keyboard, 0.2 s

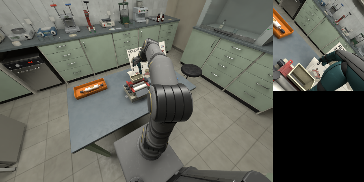R 5 381 520, 1 100 1, -49 0 87, 81, tips 13 -10 103, 18 89 104, 3 89 105. Base. Head -29 50. Camera 643, 0 76 65, 100 0 0

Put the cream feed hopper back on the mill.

> d2 r11 s10
